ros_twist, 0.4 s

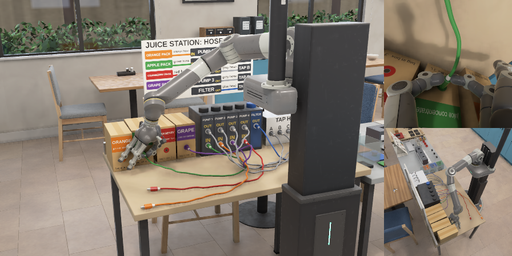R 567 462 850, 29 15 -95, -45 89 0, 10, tips 0 -19 158, 30 103 173, 0 15 159, -30 108 170. Base. Camera -1181 764 1508, 92 -28 -29, -30 -96 -2

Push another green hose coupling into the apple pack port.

twist: {linear: {x: 0.007, y: -0.001, z: 0.002}, angular: {x: 0.00, y: 0.00, z: 0.00}}
gripper: {position: 0.011}
thumb: {thumb_x: 0.000, thumb_y: -0.011, thumb_z: 0.005}
index: {index_x: 0.000, index_y: 0.034, index_z: -0.024}
middle: {middle_x: 0.000, middle_y: 0.018, middle_z: 0.009}
ring: {ring_x: 0.000, ring_y: 0.011, ring_z: -0.010}
cmd_vel: {linear: {x: 0.000, y: 0.000}, angular: {z: 0.000}}
